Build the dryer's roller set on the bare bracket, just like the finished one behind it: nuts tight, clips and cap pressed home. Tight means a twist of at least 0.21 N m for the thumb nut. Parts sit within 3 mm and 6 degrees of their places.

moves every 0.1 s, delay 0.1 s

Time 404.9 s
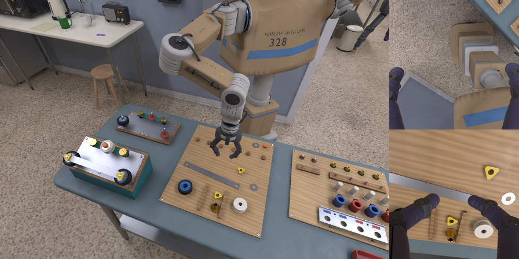C545 R531662372500600500597500476035t500474646i500525647e489569394 L664577438500600500407500463126t500575646i500426647e698508483

R493503471
R492505468
R491507468
R491508468
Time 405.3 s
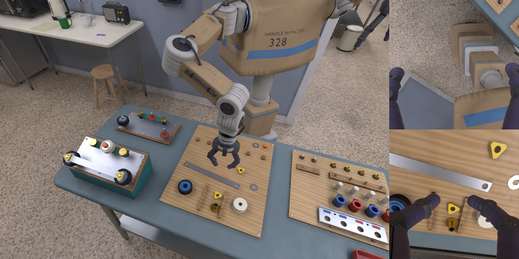C545 R527665358500600500597500476034t500474646i500525647e494570391 L664577438500600500407500463126t500575646i500426647e698508483

R492509469
R492511468
R492513470
R493516471
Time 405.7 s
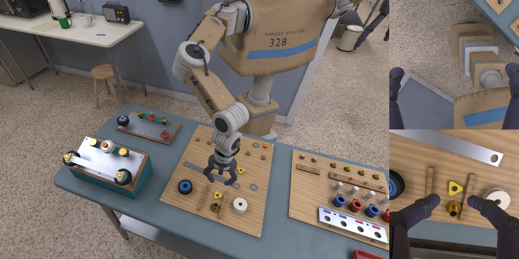C545 R523671344500600500597500476034t500474646i500525647e504574387 L664577438500600500407500463126t500575646i500426647e698508483

R493518473500501501500
R495515480e550524495
R499507488498500500500e536519500
R500502495
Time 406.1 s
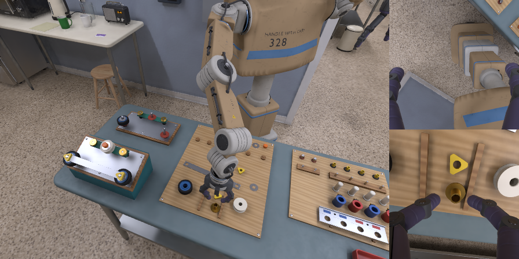C545 R521678334500600501597500476034t500474646i500525647e523583385 L664577438500600500407500463126t500575646i500426647e698508483

hold
hold
hold
hold
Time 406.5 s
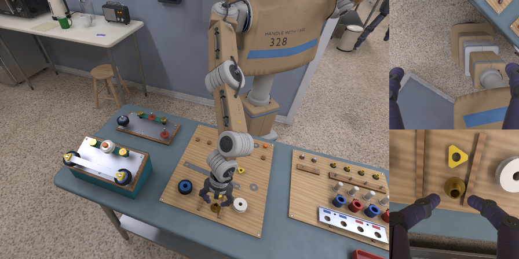C545 R521678333500600500597500476034t500474646i500525647e525584385 L664577438500600500407500463126t500575646i500426647e698508483

hold
R501497504
R501496505
hold
hold
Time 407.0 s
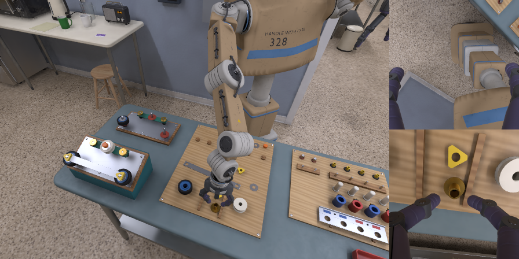C545 R521678334500600500597500476034t500474646i500525647e523584385 L664577438500600500407500463126t500575646i500426647e698508483

R500498503
hold
R501500504e499504499 Le496504500
R502504504
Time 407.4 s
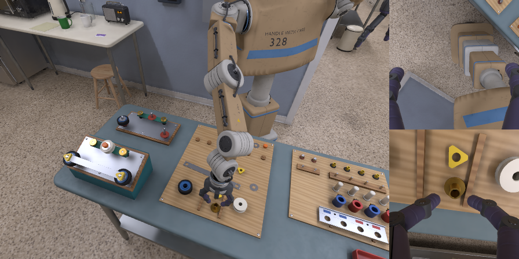C545 R521678334500600500597500476034t500474646i500525647e523584385 L664577438500600500407500463126t500575646i500426647e698509483

R501507504
R501508504
R501509503
R500508503
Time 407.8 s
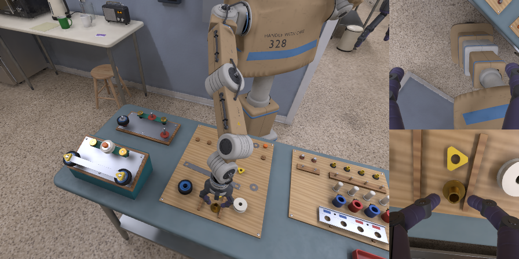C545 R522682334500600500597500476034t500474646i500525647e526589386 L664577438500600500407500463126t500575646i500426647e697509483

R501505503
hold
hold
hold
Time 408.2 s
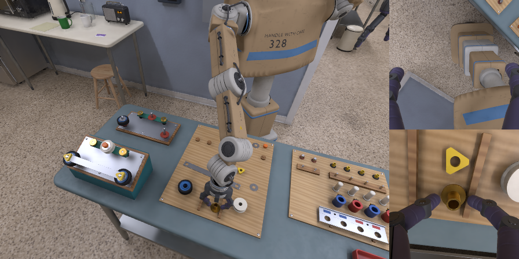C545 R522685334500600500597500476034t500474646i500525647e527591386 L664577438500600500407500463126t500575646i500426647e697509483

R500497502
R499497502
hold
hold
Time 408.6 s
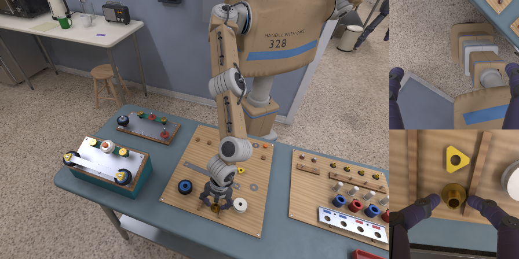C545 R521685334500600500597500476034t500474646i500525647e527591386 L664577438500600500407500463126t500575646i500426647e697509483

hold
Rt500505500i500494500
hold
Rt500506500i500494500
Rt500505500i500494500
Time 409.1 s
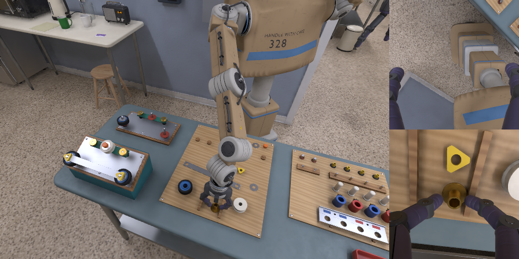C545 R521685334500600500597500476024t500479646i500520647e527591386 L664577438500600500407500463126t500575646i500426647e697509483

Rt500505500i500494500
Rt500505500i500494500
Rt500505500i500494500
Rt500502499i500497499
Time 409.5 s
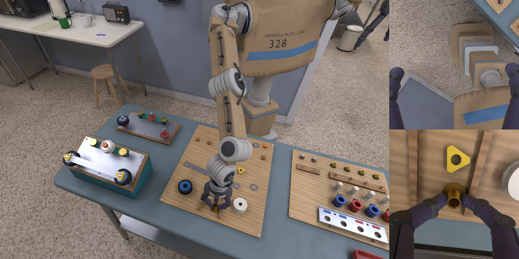C545 R521685334500600500597500476014t500484647i500515648e527591386 L664577438500600500407500463126t500575646i500426647e697509483

R501498503t500505497i500491496
Rt500509496i500485493
Rt500512495i500483492
Ri500484493
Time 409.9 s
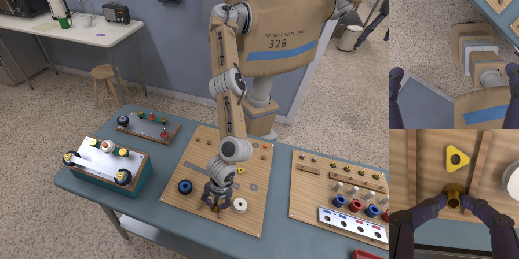C545 R522685334500600500597500476012t500485646i500513646e528591386 L664577438500600500407500463126t500575646i500426647e697509483

hold
hold
R500494503
R501490503
R501486503
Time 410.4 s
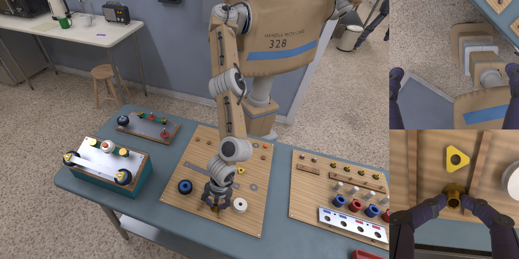C545 R522683333500600500597500476012t500485646i500513646e527590386 L664577438500600500407500463126t500575646i500426647e697509483

R499483505
R497479509
R496476515e460474498
R495473522501502500500
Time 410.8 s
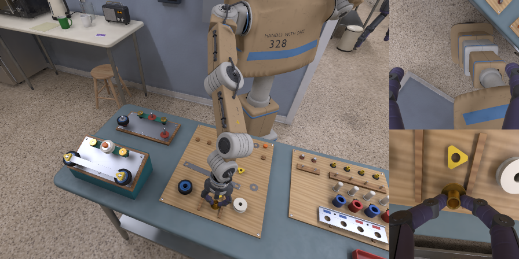C545 R521677335500600499597500475012t500485646i500513646e516581385 L664577438500600500407500463126t500575646i500426647e698509483

R493474529501504500500
R491478533500506500500
R488482536500506500500
R486487537501506499500
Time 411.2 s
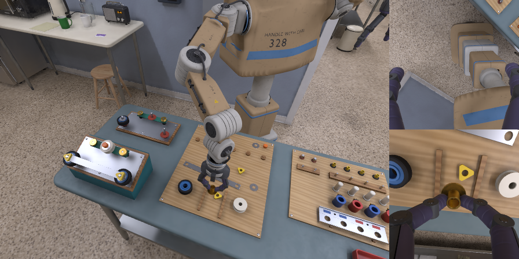C545 R517667346499600498595500469012t500485646i500513646e493574392 L664577438500600500407500463126t500575646i500426647e698509483

R485490538502507499500
R483492539502507500500
R482493539501507500500
R482493538501507499500
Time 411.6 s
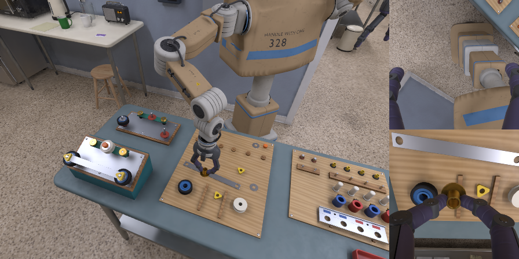C545 R510663362499600499592500460012t500485646i500513646e478572403 L664577438500600500407500463126t500575646i500426647e698509483

R482494536501506499500
R481496536501506500500
R480498534501506500500
R479499534501507500500
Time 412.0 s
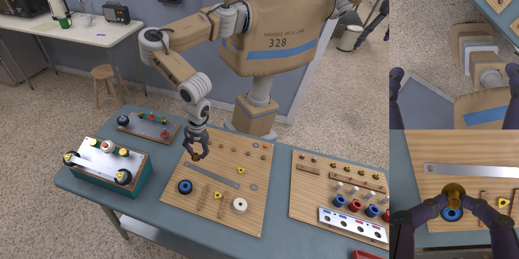C545 R502661377499600499587500452012t500485646i500513646e468570415 L664577438500600500407500463126t500575646i500426647e698509483

R478498533501507500500
R476498532501506500500
R475498531501506499500e485496533
R475499531501506499500
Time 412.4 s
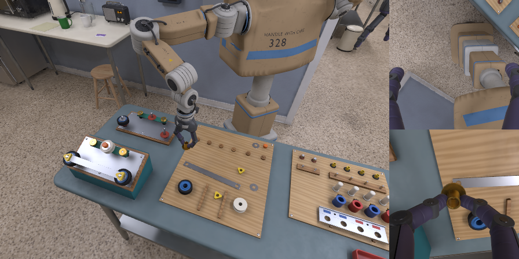C545 R490661393500600500581500442012t500485646i500513646e460567429 L664577438500600500407500463126t500575646i500426647e697509483

R474499531500506500500
R474499530500507500500e491493535
R475499529500506500500
R476499531500506500500
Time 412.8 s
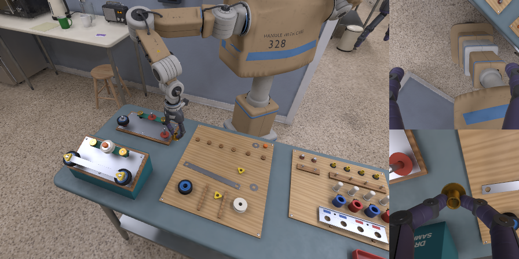C545 R478661406500600500576500434012t500485646i500513646e456564446 L664577438500600500407500463126t500575646i500426647e697509483

R478499532501505500500
R482499528500503500500e499495529
R485500523 Le500499499
R488502519e501497518
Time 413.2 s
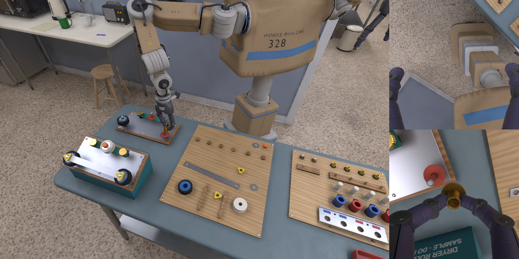C545 R470662418500600500572500431012t500485646i500513646e456561460 L664577438500600500407500463126t500575646i500426647e698509482

R491504516
R494503511
R497502507
R498500505
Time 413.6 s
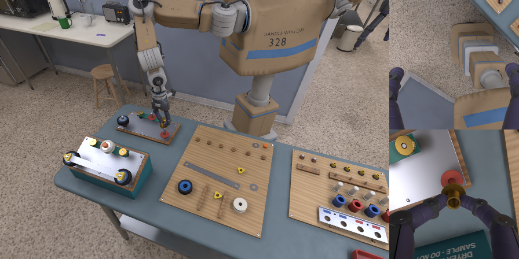C545 R467664422500600500572500431012t500485646i500513646e456560463 L664577438500600500407500463126t500575646i500426647e698509482

hold
hold
hold
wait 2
R501499499
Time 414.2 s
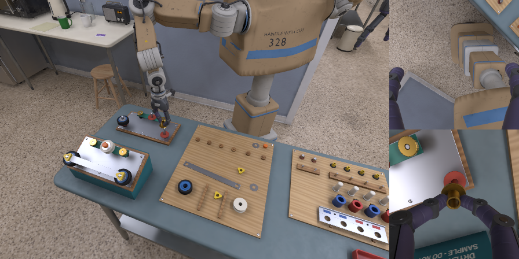C545 R466664423500600500572500431012t500485646i500513646e456560464 L664577438500600500407500463126t500575646i500426647e698509482

hold
hold
hold
hold
R501501502
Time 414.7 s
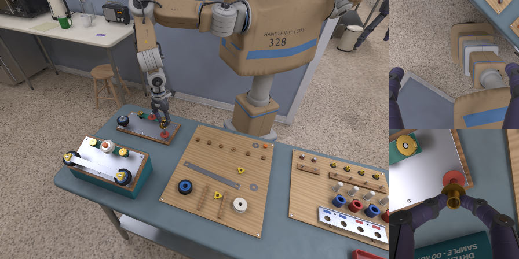C545 R467664422500600500572500431012t500485646i500513646e456560463 L664577438500600500407500463126t500575646i500426647e698509482

R502503502
R501503502
R500503502
R500504502
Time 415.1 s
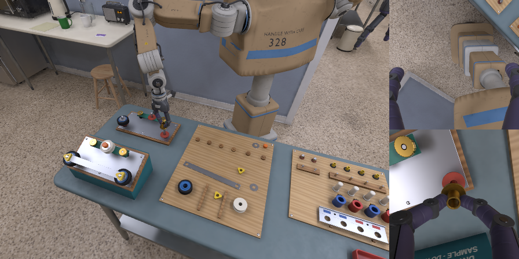C545 R467666423500600500572500431012t500485646i500513646e456561462 L664577438500600500407500463126t500575646i500426647e698509482

R500504502
R501504501
R501504502
R500504502
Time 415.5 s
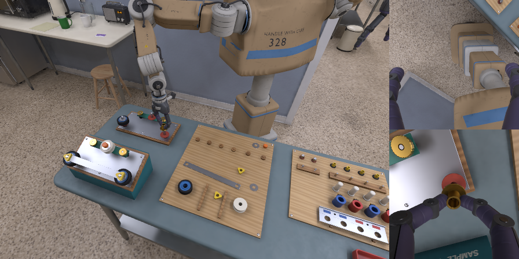C545 R467669423500600500572500431012t500485646i500513646e456562461 L664577438500600500407500463126t500575646i500426647e698509482

R500503502
R501503502
R501504502
R500505502
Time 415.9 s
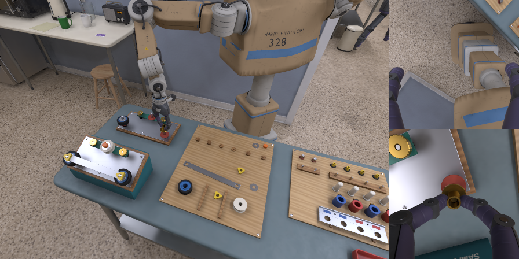C545 R467671423500600500572500431012t500485645i500513646e456563460 L664577438500600500407500463126t500575646i500426647e698509482

R500504502
R501504503
R501504503
R500504503
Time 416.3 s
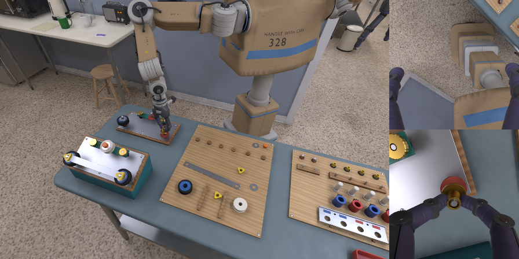C545 R467674423500600500572500431012t500485645i500514646e455564459 L664577438500600500407500463126t500575646i500426647e698509482

R500504502
R501504502
R501504502
R500504502
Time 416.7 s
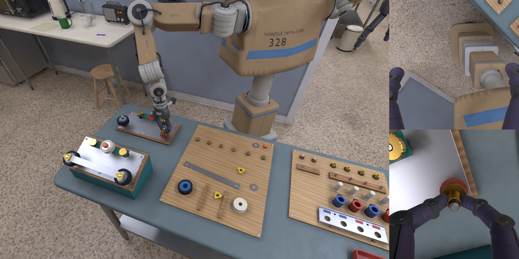C545 R467676423500600500572500431012t500485645i500514646e455565457 L664577438500600500407500463126t500575646i500426647e698509483

R500504502
R501504502
R501503502
hold
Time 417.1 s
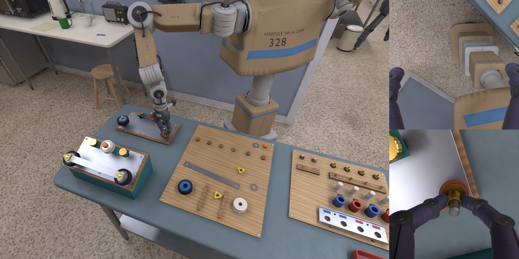C545 R467678423500600500572500431011t500486645i500514646e455566456 L664577438500600500407500463126t500575646i500426647e698509482

R501498501
hold
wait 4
Rt500505498i500492497
Rt500501500i500499500
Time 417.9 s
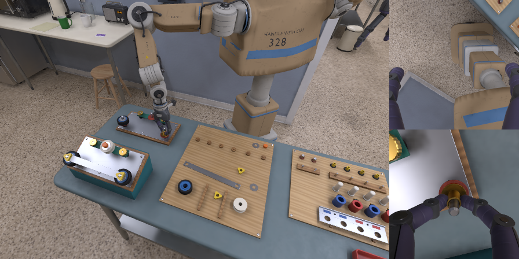C545 R467678422500600500572500431014t500484646i500515647e455565456 L664577438500600500407500463126t500575646i500426647e698509482

Rt500498500i500502500
Rt500496500i500504500
Rt500489500i500511500
Rt500489500i500512500
Rt500494500i500508500
hold
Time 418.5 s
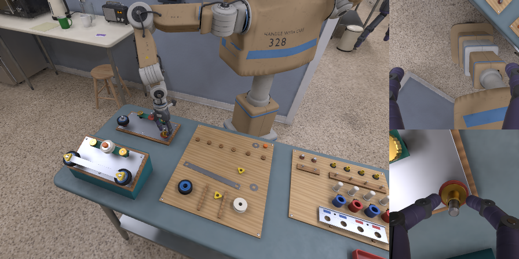C545 R467678422500600500572500431036t500473646i500526647e455566456 L664577438500600500407500463126t500575646i500426647e698509482

R500493501
R500484502
R501478502
R501477502
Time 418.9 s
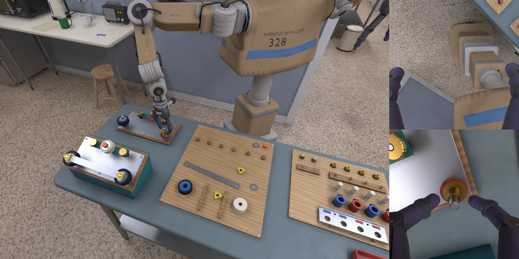C545 R467671423500600500572500431036t500474646i500526647e455563459 L664577438500600500407500463126t500575646i500426647e698509482

R501482501
R500492501
hold
hold
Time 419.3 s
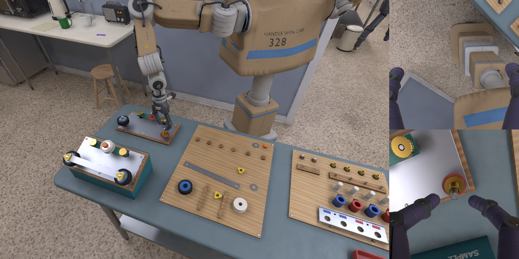C545 R467668423500600500572500431036t500474646i500526647e456561461 L664577438500600500407500463126t500575646i500426647e698509482

hold
hold
R501498502
hold
hold
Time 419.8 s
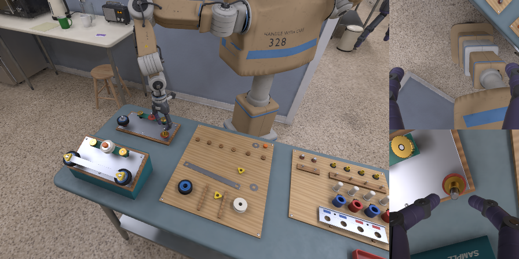C545 R467668423500600500572500431036t500474646i500526647e456561461 L664577438500600500407500463126t500575646i500426647e698509482

R502496497t500494500i500506500
R504492492t500482500i500518500
R507489486
R510488479
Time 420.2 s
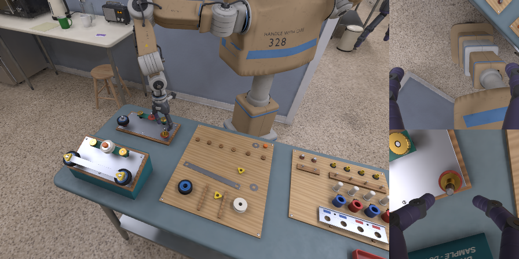C545 R468666419500600500572500431063t500460646i500539647e456561458 L664577438500600500407500463126t500575646i500426647e698509482

R513492470
R516496463e502511464
R516498461
R516499462
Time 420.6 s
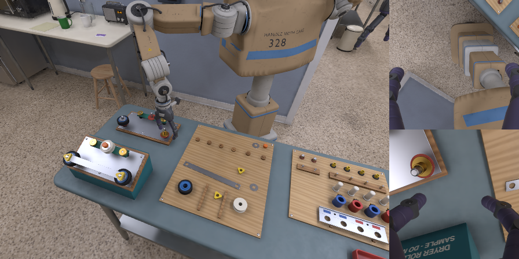C545 R475664401500600500572500431071t500456646i500544647e456564444 L664577438500600500407500463126t500575646i500426647e697509483

R516500462
R517501462
R517503462
R518504461e518506460
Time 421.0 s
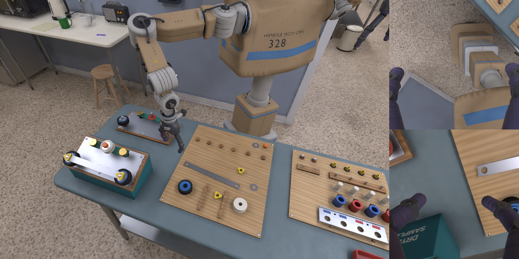C545 R482666383500600500572500431071t500456646i500544647e461568426 L664577438500600500407500463126t500575646i500426647e697509483

R518504463
R518505463
R516508463
R516511463e530508464
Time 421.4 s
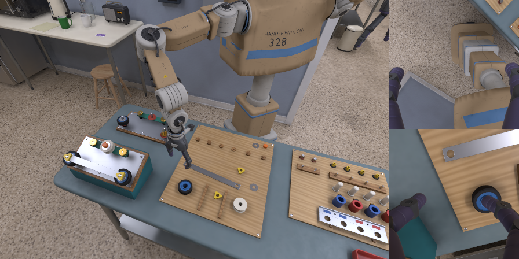C545 R489669368500600501572500431071t500456646i500544647e471572411 L664577438500600500407500463126t500575646i500426647e698508483

R514513469
R511511474
R507508483
R505505490
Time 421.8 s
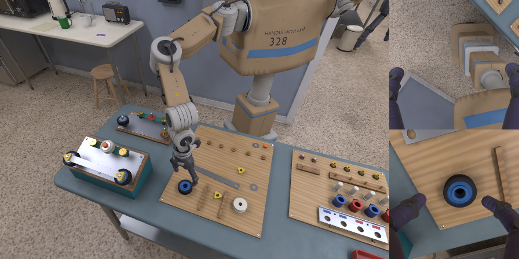C545 R493674356500600501572500431071t500456646i500544647e482575400 L664577438500600500407500463126t500575646i500426647e699508482

hold
R501499500
hold
hold
R500500501e500506499 Le495504500
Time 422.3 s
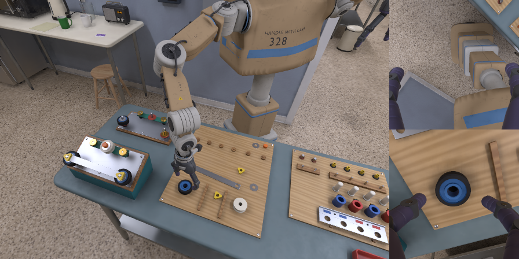C545 R494675354500600500572500431071t500456646i500544647e483576399 L664577438500600500407500463126t500575646i500426647e698508482

R499503501
R498507502
R498509502
R499511502
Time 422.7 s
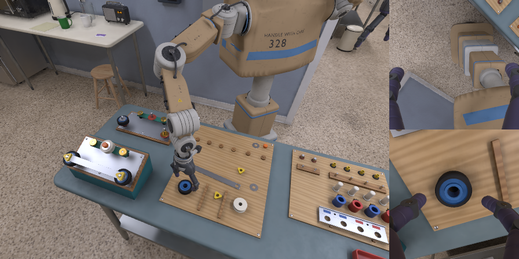C545 R493678354500600500572500431071t500456646i500544647e484579399 L664577438500600500407500463126t500575646i500426647e698509483

R500512501
R501512502
R501511502
R500508502
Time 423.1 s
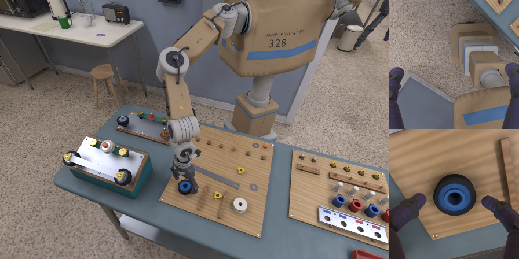C545 R493685354500600500572500431071t500456646i500544647e486582398 L664577438500600500407500463126t500575646i500426647e698509483

R500505502
hold
hold
R501498501
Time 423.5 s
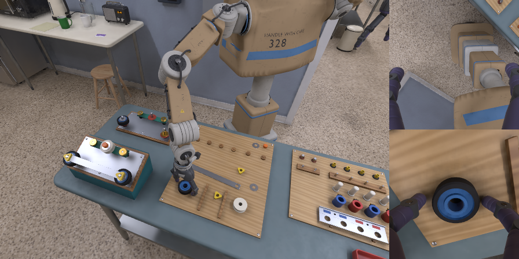C545 R493687355500600500572500431071t500456646i500544647e487583398 L664577438500600500407500463126t500575646i500426647e698509483

hold
Rt500505500i500495500
hold
Rt500505500i500495500
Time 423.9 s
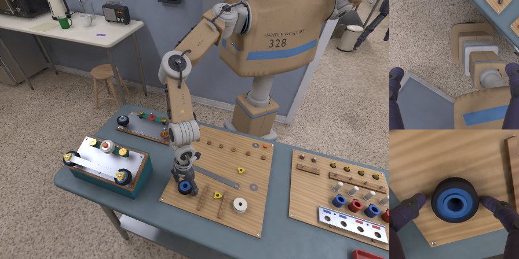C545 R493687354500600500572500431067t500458646i500542647e487583398 L664577438500600500407500463126t500575646i500426647e698509483

Rt500505500i500495500
Rt500505500i500495500
Rt500505500i500495500
Rt500505500i500495500
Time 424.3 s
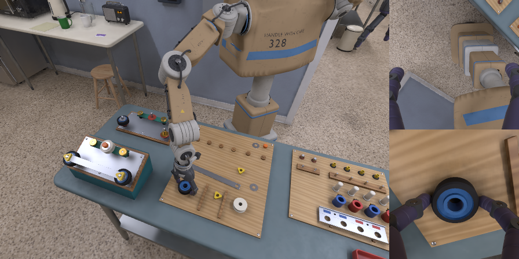C545 R493687354500600500572500431055t500464646i500537647e487583398 L664577438500600500407500463126t500575646i500426647e698509483

Rt500502500
Rt500507499i500489498
Rt500512498i500481496
Rt500513497i500479495
Rt500515497i500479495
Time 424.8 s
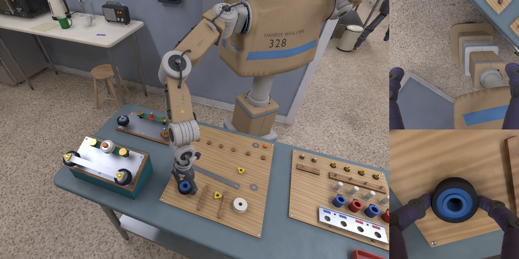C545 R493687354500600500572500431052t500466646i500535646e487583398 L664577438500600500407500463126t500575646i500426647e698509483

Ri500479495
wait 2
R501494502
R500488502
R499482502
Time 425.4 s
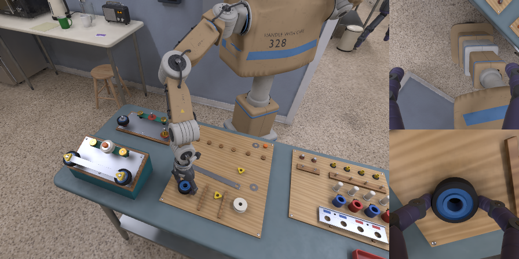C545 R493685354500600500572500431052t500466646i500535646e485582398 L664577438500600500407500463126t500575646i500426647e698509483

R499476504
R496472511
R493473520
R490474529
